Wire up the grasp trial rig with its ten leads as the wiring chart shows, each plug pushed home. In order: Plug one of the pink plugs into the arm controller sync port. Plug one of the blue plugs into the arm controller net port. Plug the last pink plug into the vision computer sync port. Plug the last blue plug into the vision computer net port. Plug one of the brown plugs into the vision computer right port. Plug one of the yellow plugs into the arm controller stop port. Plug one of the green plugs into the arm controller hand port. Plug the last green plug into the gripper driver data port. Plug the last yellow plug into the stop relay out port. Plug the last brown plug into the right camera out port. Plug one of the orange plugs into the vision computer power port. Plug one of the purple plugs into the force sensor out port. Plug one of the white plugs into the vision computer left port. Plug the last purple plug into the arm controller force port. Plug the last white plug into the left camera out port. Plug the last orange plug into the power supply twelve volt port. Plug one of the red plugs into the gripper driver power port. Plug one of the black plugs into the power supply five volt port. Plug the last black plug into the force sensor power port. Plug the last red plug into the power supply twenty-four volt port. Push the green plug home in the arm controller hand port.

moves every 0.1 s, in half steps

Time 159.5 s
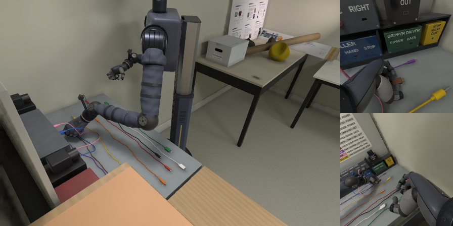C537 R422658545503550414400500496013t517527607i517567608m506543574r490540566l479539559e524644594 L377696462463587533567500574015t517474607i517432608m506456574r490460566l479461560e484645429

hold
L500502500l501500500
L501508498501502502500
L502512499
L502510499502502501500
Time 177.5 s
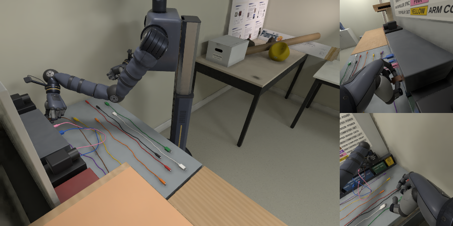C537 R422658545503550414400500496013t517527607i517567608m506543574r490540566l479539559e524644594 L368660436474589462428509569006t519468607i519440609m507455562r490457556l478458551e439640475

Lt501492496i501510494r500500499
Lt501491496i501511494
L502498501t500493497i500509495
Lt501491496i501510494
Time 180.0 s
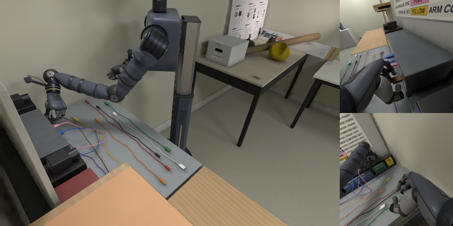C537 R422658545503550414400500496013t517527607i517567608m506543574r490540566l479539559e524644594 L368660436475589462428509568016t518475606i517431608m507456572r490460563l478460557e439640475

Lm500500503l500500502
Lr500500502
hold
L501494502r500500501l501500501
L507484506e502500517
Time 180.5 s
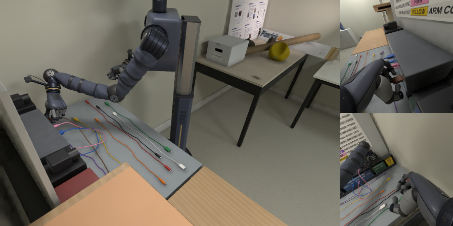C537 R422658545503550414400500496013t517527607i517567608m506543574r490540566l479539559e524644594 L368659437474589462428509568015t517474607i517431608m507456574r490460566l479460559e439640475

L508474515500504500500
L509470527502510501500l500501501e512504526
L507474535501518502500i500501500
L502484540501526502500e524516504
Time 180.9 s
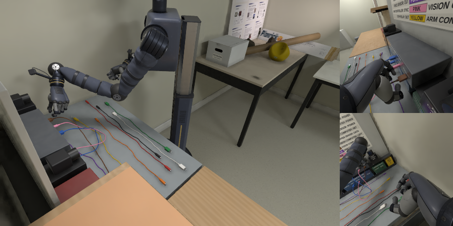C537 R422658545503550414400500496013t517527607i517567608m506543574r490540566l479539559e524644594 L370653443470589466435507576015t517474607i517432608m507456574r490460566l479461560e442641480

L497492541501530502500e525518486
L497498541501530502500e524518480
L495500540501532502500t500499500e523516477
L495500542502532501500e519512474
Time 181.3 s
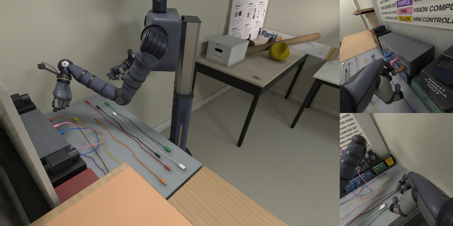C537 R422658545503550414400500496013t517527607i517567608m506543574r490540566l479539559e524644594 L368653452461589475455505589015t517474607i517432608m507456574r490460566l479461560e447645476

L495500542502532501500t500499499i500501499e516510473
L495500540501532502500t500499500i500501500e517510476
L498504539503532503500
L498508539503532503500
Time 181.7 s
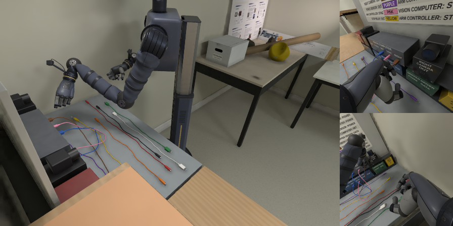C537 R422658545503550414400500496013t517527607i517567608m506543574r490540566l479539559e524644594 L367653462455588486477503597013t517473606i517433607m507456574r490460566l479461560e451647472

L498510537501532502500e523512484
L499516533501532502500
L500522531504532501500e527510478
L501526534504530501500
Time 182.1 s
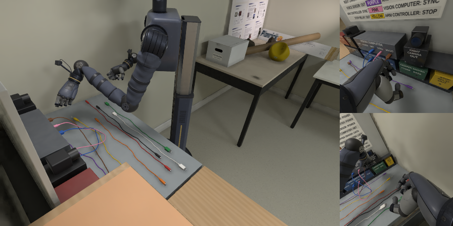C537 R422658545503550414400500496013t517527607i517567608m506543574r490540566l479539559e524644594 L367657470452588499501502600013t517473607i517433607m507456574r490460566l479461560e457650468

L502528532501530502500
L504534530501532502500
L505536528503532503500e533508463
L504536530503532503500
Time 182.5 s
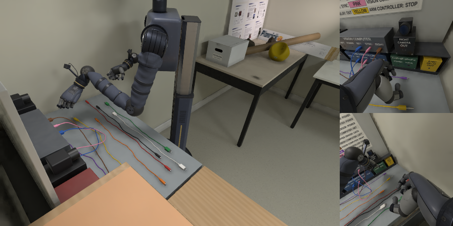C537 R422658545503550414400500496013t517527607i517567608m506543574r490540566l479539559e524644594 L367664477452587512525501597013t517473607i517433607m507456574r490460566l479461560e464652463

L503536528501532502500e525504463
L504538530501532502500
L504536530503532503500
L504536530503532503500
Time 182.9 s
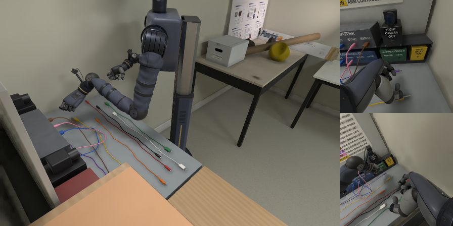C537 R422658545503550414400500496013t517527607i517567608m506543574r490540566l479539559e524644594 L368673485455586524547500588013t517473607i517433607m507456574r490460566l479461560e469653456

L503540528503532503500
L505550528502532501500
L505556520502524501500e514496473
L506558508501514502500
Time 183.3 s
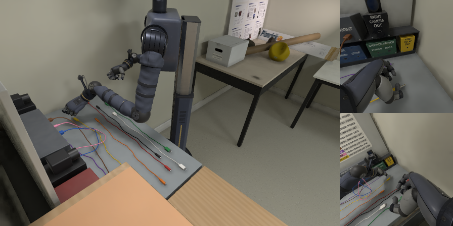C537 R422658545503550414400500496013t517527607i517567608m506543574r490540566l479539559e524644594 L369684490460585534564500577013t517473607i517433607m507456574r490460566l479461560e473652451

L508552500
L505538495500502500500
L503522497
L501510496
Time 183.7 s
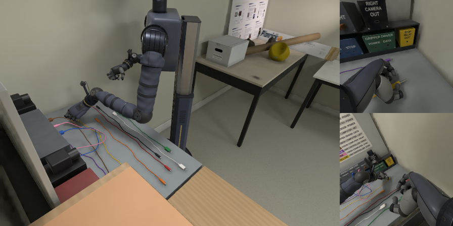C537 R422658545503550414400500496013t517527607i517567608m506543574r490540566l479539559e524644594 L370691490460585535566500575013t517473607i517433607m507456574r490460566l479461560e476652450

L501502498
hold
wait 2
L502502499500498500500
L505504497500496500500
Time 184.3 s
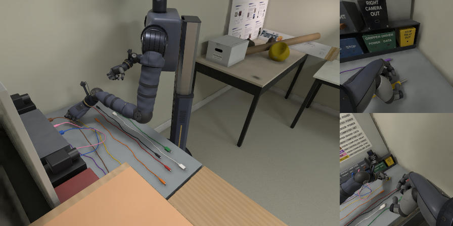C537 R422658545503550414400500496013t517527607i517567608m506543574r490540566l479539559e524644594 L371691489460585535565500576013t517473607i517433607m507456574r490460566l479461560e476652450

L507506496500496500500
L507508496500496500500
L507508496500494500500
L505508497498492499500
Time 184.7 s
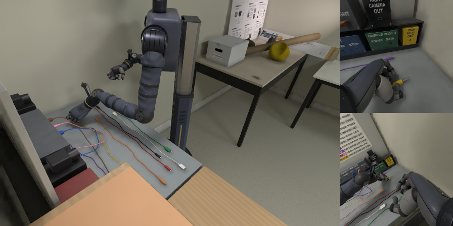C537 R422658545503550414400500496013t517527607i517567608m506543574r490540566l479539559e524644594 L372693488459585533562500578013t517473607i517433607m507456574r490460566l479461560e478653451

L502510499498492499500
L502512501501492498500
L502512501501492498500
L502512501498490499500
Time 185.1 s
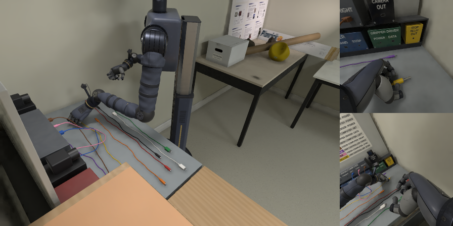C537 R422658545503550414400500496013t517527607i517567608m506543574r490540566l479539559e524644594 L373695488457585530557499582013t517473607i517433607m507456574r490460566l479461560e478654454

L500512500
L500512500
L500510500
L500508500e495498496
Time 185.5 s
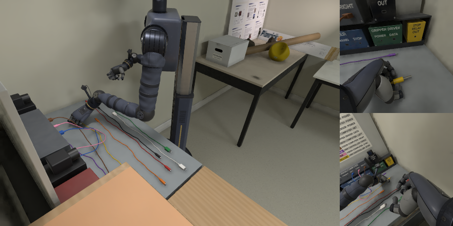C537 R422658545503550414400500496013t517527607i517567608m506543574r490540566l479539559e524644594 L373698488457585528555500584013t517473607i517433607m507456574r490460566l479461560e478654456

L500508500
L500506500
L500504500
L500502500
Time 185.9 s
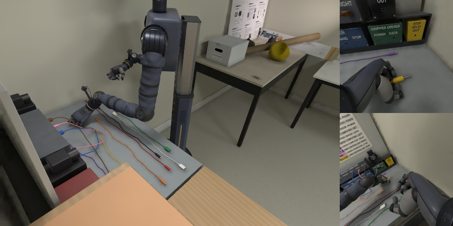C537 R422658545503550414400500496013t517527607i517567608m506543574r490540566l479539559e524644594 L372699488457586528555500584013t517473607i517433607m507456574r490460566l479461560e478654455

L500502500
L500504500
hold
L500500500
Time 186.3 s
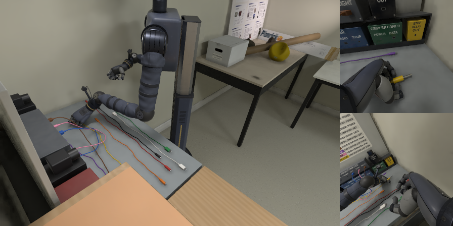C537 R422658545503550414400500496013t517527607i517567608m506543574r490540566l479539559e524644594 L373699488456585528555500584013t517472606i517433607m507456574r490460566l479461560e478654456

hold
Lt500501500
hold
hold
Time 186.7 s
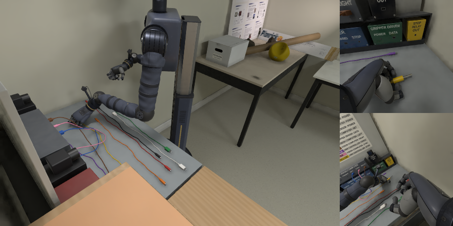C537 R422658545503550414400500496013t517527607i517567608m506543574r490540566l479539559e524644594 L372699488457586528555500584013t517473606i517433607m507456574r490460566l479461560e478654456

hold
hold
hold
L500502500t500497500i500503500
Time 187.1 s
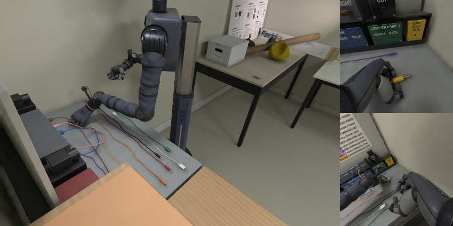C537 R422658545503550414400500496013t517527607i517567608m506543574r490540566l479539559e524644594 L372699488457586528555500584013t517473606i517433608m507456574r490460566l479461560e478654456

Lt500495500i500505500
hold
Li501505500
Li501505500
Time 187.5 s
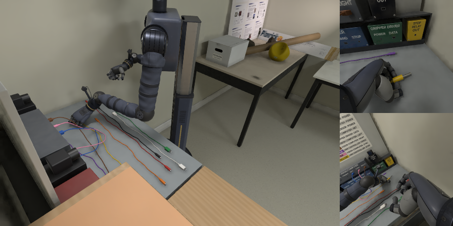C537 R422658545503550414400500496013t517527607i517567608m506543574r490540566l479539559e524644594 L372699488457585528555500584006t518468606i518439608m507456574r490460566l479461560e478654456

Lt500498500i501505500
L500502500t500503500i500502500
Lt500499499i500502499r500500499l500500499
Lt500495498i501505497m500500497r500500497l501500497
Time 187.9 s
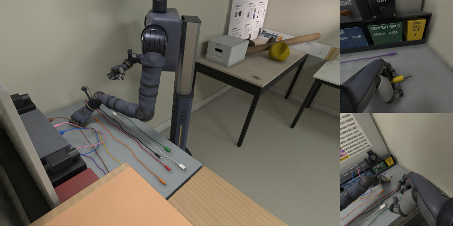C537 R422658545503550414400500496013t517527607i517567608m506543574r490540566l479539559e524644594 L372700488457586528555500584005t518469606i519442608m507456574r490460566l479461559e478654456

hold
L500502500m500500497r500500497l501499497
Lt500497499i500503499m500500497r500500497l501500497
Lt500498499m500500497
